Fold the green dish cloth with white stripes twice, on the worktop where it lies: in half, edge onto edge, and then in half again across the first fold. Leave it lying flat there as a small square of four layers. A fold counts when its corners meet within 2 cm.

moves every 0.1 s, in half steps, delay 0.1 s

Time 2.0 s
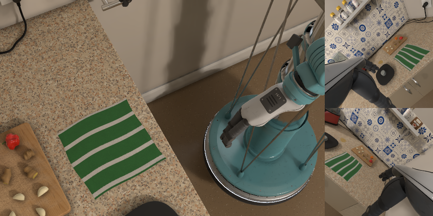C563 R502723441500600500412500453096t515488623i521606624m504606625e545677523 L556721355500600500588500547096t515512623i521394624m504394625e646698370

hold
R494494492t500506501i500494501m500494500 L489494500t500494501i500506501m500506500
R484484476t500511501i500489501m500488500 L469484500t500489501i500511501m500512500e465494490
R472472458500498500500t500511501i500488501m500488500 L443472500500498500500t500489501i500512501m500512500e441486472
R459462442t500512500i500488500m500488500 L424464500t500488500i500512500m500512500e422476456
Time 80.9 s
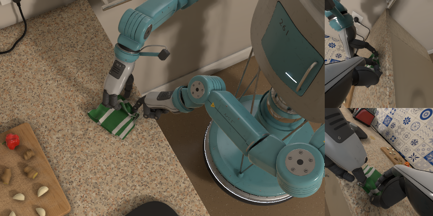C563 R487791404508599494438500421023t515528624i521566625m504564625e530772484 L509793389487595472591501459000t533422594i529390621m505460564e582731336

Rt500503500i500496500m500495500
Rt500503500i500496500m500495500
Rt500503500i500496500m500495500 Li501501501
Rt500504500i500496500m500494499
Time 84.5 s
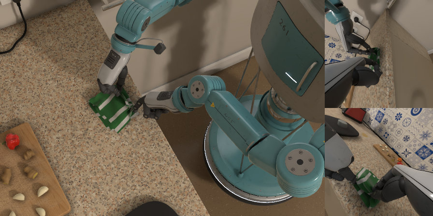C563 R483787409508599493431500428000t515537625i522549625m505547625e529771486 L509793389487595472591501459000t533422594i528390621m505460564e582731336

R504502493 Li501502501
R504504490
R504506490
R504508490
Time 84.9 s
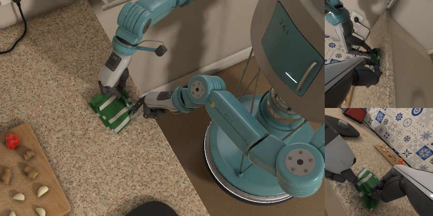C563 R484787407508599493431500428000t515537625i522549625m505547625e530771485 L509792389487595472591501459000t533422594i529390622m505460564e582731336

R503510492 L500500497
L500482494
L499460487501502499500i500501501
L486444469504508496500
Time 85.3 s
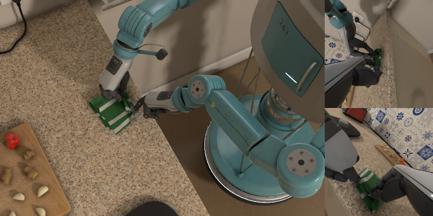C563 R484789406508599493431500428000t515537625i522549625m505547625e530771484 L509789388487595472591500459000t533422594i529392622m505460564e582729335

L472448449507512496500i499499499
L456472434510516496500
L450500434511516494500i500499499e508490489
L459524451508512494500
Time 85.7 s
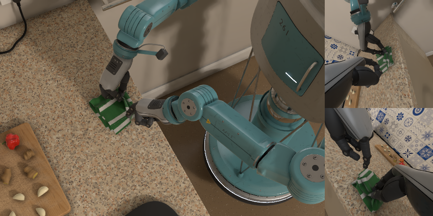C563 R485789406508599493431500428000t515537625i522549625m505547625e530772484 L502783376488597480587500450000t533422594i529391621m505460564e585724330

L473538476
L489530492501502499500
hold
L500502500
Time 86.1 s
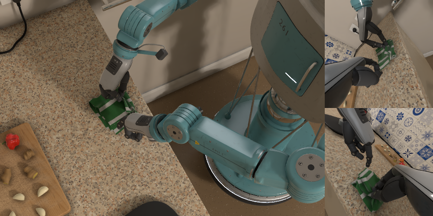C563 R485789406508599493431500428000t515537625i522549625m505547625e530772484 L498788373489598482585500447000t533422594i529390621m505460564e584727332

hold
hold
L497512500
L494524500
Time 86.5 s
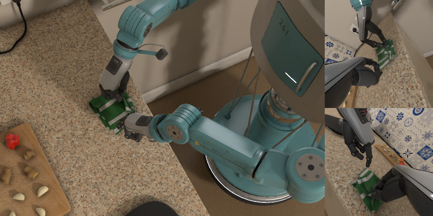C563 R485789406508599493431500428000t515537625i522549625m505547625e530772484 L498789373489598482585500447000t533422594i529390621m505460564e584727332

L494526500
L497520500
L500514500
L501508499
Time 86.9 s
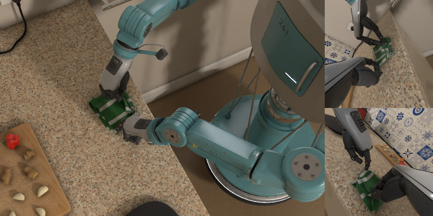C563 R485789406508599493431500428000t515537625i522549625m505547625e530772484 L497793373489598482585500447000t533422594i529390621m505460564e584730333

L503504497
L508502494
L511502491
L514502491
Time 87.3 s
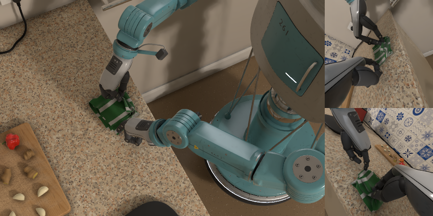C563 R485789406508599493431500428000t515537625i522549625m505547625e530772484 L499793372489598482585500447000t533422594i529389621m505460564e585730332

L516502490
L517502491
L513502493
L508500494i500502501
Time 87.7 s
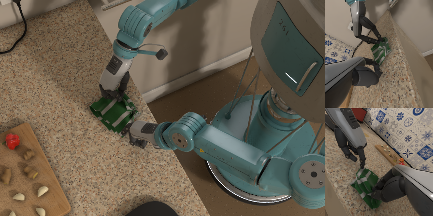C563 R485789406508599493431500428000t515537625i522549625m505547625e530772484 L502794370489598483585500447000t533422594i529389621m505460564e587730329

L507492496
L506482497
L503468497
L503458497e503472492
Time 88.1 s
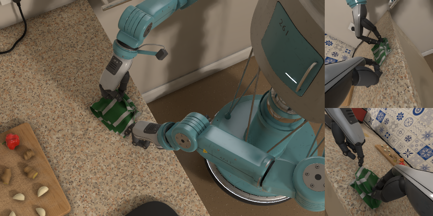C563 R485789406508599493431500428000t515537625i522549625m505547625e530772484 L503790369489598482585500447000t533422594i529391622m505460564e589728328

L504470499i500499500
L501488499
L500498500
hold
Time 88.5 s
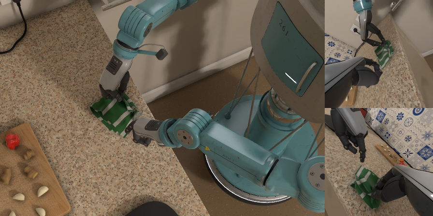C563 R485789406508599493431500428000t515537625i522549625m505547625e530772484 L503786369489598482585500448000t533422594i529390622m505460564e589725327

hold
L506514520
L509528537
L507532535
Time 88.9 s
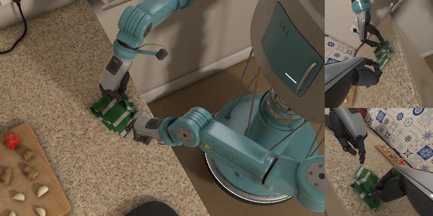C563 R485789406508599493431500428000t515537625i522549625m505547625e530772484 L504789373489598482585500447000t533422594i529390622m505460564e588727328

L503528523
L500522511
L500514503
R503500497 L501506496
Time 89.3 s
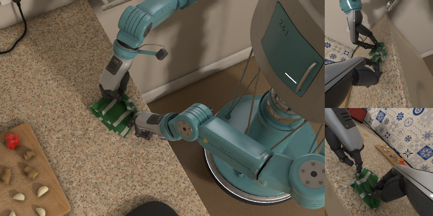C563 R485789406508599493431500428000t515537625i522549625m505547625e530772484 L505793376489598482585500447000t533422594i529390622m505460564e587730330

R503502494 L504504493
R506502492 L504504487i500501500
R506502492 L506502486i500502500
R507502493 L506502486i500503500
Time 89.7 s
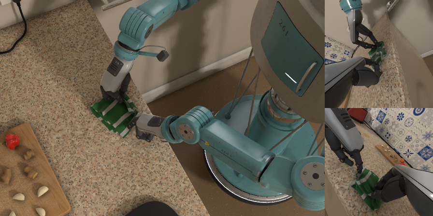C563 R486789405508599493431500428000t515537625i522549625m505547625e530772483 L505793374489598483585500447000t533422594i529388621m505460564e588730328

R507504493 L504502487
R506502494 L503502489i500503501
R503502494 L503500492
L503494494
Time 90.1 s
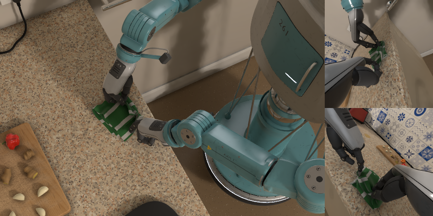C563 R487789403508599493431500428000t515537625i522549625m505547625e531772482 L506793372489598483585500447000t533422594i529389621m505460564e590730327

L501482496
L504462493
L507448490i500499500e510464487
L506462492
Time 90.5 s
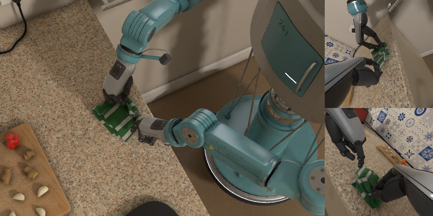C563 R487789403508599493431500428000t515537625i522549625m505547625e531772482 L507785370489598482585500447000t533422594i529391622m505460564e591726325

L501484499500502500500
hold
hold
hold
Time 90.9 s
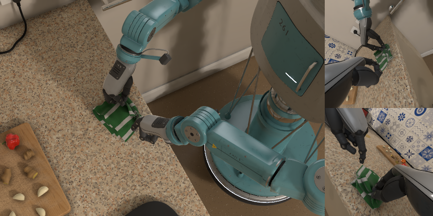C563 R487790403508599493431500428000t515537625i522549625m505547625e531772482 L507785370489598482585500447000t533422594i529390621m505460564e591724325

Lt500502502
Lt499515515i498501501m500502512
Lt493547531i495502502m499490540
Lt489574528i493504502m499459557
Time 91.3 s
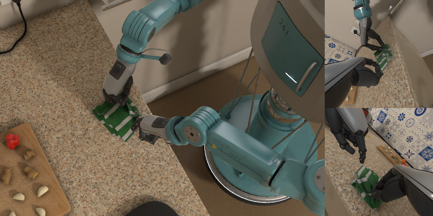C563 R487789403508599493431500428000t515537625i522549625m505547625e531772482 L507785370489598482585500447000t532437610i527391622m506462579e591724325

Lt487568516i494503502m498435547
Lt487551500m499443522
hold
Lm500488499
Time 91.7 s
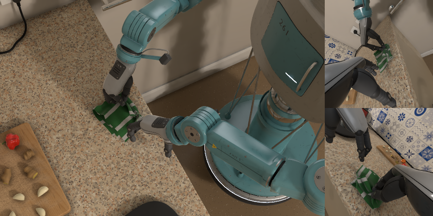C563 R487789403508599493431500428000t515537625i522549625m505547625e531772482 L507785370489598482585500447096t516508624i521394624m504398626e591724325

hold
hold
Rt501513496i499494498m500498499 Lt500491501i500509501m500507500
R500498500t500507497i499500499m499503499 Lt500485501i500514501m500512500
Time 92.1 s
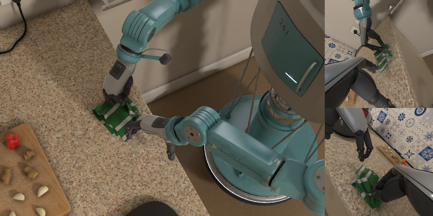C563 R487789403508599493431500428000t515537625i522549625m505547625e531772482 L507785370489598482585500447096t515510623i521396625m504395625e591724325

Rt500501499i500507501m499509500 Lt500484501i500514501m500512500
Rt500499499i500508500m500510500 Lt500487500i500512500m500512500
Ri500510500m500509501 Lt500487500i500512500m500512500
Rt500498500i500508499m500504501 Lt500486500i500511500m500512500
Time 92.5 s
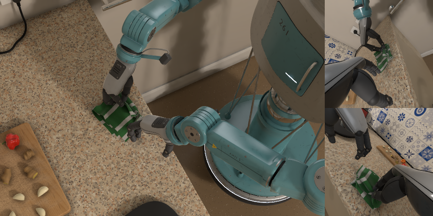C563 R487789403508599493431500428004t515537624i521555626m504557625e531772482 L507785370489598482585500447064t515492624i521414625m504411625e591724325

Ri500503500m500501500 Lt500487500i500512500m500512500
Lt500490500i500512500m500512500
Lt500491500i500512500m500512500
Lt500492500i500505500m500512500
